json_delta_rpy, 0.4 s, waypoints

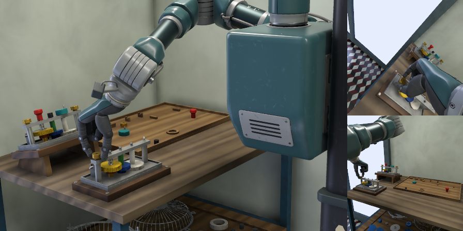R 445 138 95, 0 0 -100, 99 15 0, 13, tips 16 27 125, 16 67 126, 6 45 71, -10 41 64, -21 40 58. Camera -471 956 518, 62 -74 -27, -77 -64 -3

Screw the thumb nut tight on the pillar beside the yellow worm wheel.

{"arm": {"position": {"x": 0.0, "y": 0.0, "z": -0.3}, "grip": 0.02, "thumb": {"thumb_x": -14.6, "thumb_y": 8.9, "thumb_z": -0.8}, "index": {"index_x": 13.9, "index_y": -7.9, "index_z": -0.9}, "middle": {"middle_x": -0.1, "middle_y": -0.1, "middle_z": 0.0}, "ring": {"ring_x": 0.0, "ring_y": 0.0, "ring_z": -0.8}, "little": {"little_x": 0.1, "little_y": 0.0, "little_z": 0.1}}}
